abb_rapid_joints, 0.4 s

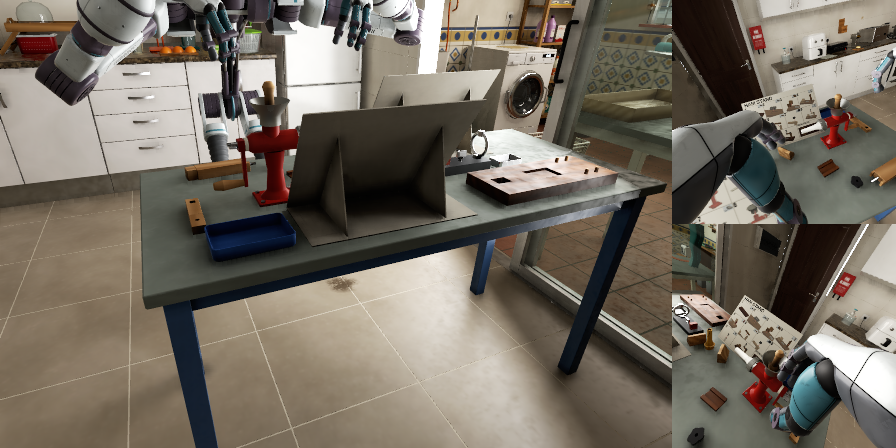R joints 81 42 -29 121 61 -93 37, 686 -151 1117, 1 19 -98, 94 32 7, 45, tips 21 25 153, 34 90 154, 9 91 154. L joints 79 71 -29 136 75 -80 64, 570 230 1130, 0 -34 -94, -100 1 -1, 113, tips 22 9 153, 34 -124 155, 9 -124 155. Torso joints 428. Base. Camera 1776 -312 1230, -81 35 -47, 39 92 1
T_ROB_R: MoveAbsJ [81.0,42.4,-28.5,120.9,61.4,-93.2,36.5], vmax, fine, tool0;
T_ROB_R: g_MoveTo 45.3;
T_ROB_R: Set_thumb [21.4,24.9,153.0];
T_ROB_R: Set_index [33.7,90.3,154.5];
T_ROB_R: Set_middle [9.2,91.1,154.4];
T_ROB_L: MoveAbsJ [78.7,71.1,-29.3,136.5,75.1,-79.6,63.9], vmax, fine, tool0;
T_ROB_L: g_MoveTo 112.7;
T_ROB_L: Set_thumb [21.5,8.7,153.2];
T_ROB_L: Set_index [33.5,-124.4,154.9];
T_ROB_L: Set_middle [9.4,-124.4,154.8];
Set_torso [428.2];
Set_base [0.0,0.0,0.0];

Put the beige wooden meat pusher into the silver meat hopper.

T_ROB_R: MoveAbsJ [71.4,52.3,-16.7,132.6,67.1,-95.8,53.6], vmax, fine, tool0;
T_ROB_R: Set_thumb [21.3,25.4,153.7];
T_ROB_R: Set_index [33.6,90.4,154.5];
T_ROB_R: Set_middle [9.2,91.3,154.4];
T_ROB_L: MoveAbsJ [78.8,71.0,-29.4,136.5,75.0,-79.8,63.9], vmax, fine, tool0;
T_ROB_L: g_MoveTo 112.6;
T_ROB_L: Set_thumb [21.6,9.2,153.2];
T_ROB_L: Set_index [33.6,-124.3,154.9];
T_ROB_L: Set_middle [9.5,-124.5,154.8];
Set_base [-0.1,0.0,0.0];
